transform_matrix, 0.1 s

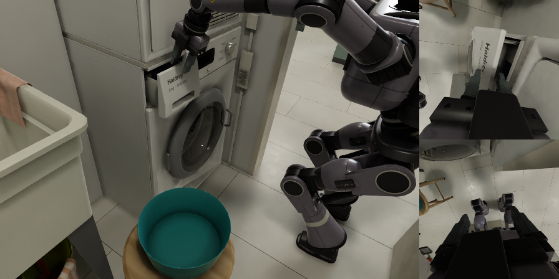R 341 0 938, 0 0 -100, 0 -100 0, 94. L 572 433 854, 35 0 -94, 94 0 35, 38. Camera 80 1076 1218, 38 -68 -63, -83 -55 8
right matrix: 1.000 0.000 0.000 0.341 0.000 -1.000 0.001 0.000 0.000 -0.001 -1.000 0.938; gripper: 0.094
left matrix: 0.001 0.937 0.349 0.572 1.000 -0.001 0.000 0.433 0.001 0.349 -0.937 0.854; gripper: 0.038

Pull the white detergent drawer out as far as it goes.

left matrix: 0.001 0.939 0.344 0.573 1.000 -0.001 0.000 0.433 0.001 0.344 -0.939 0.849
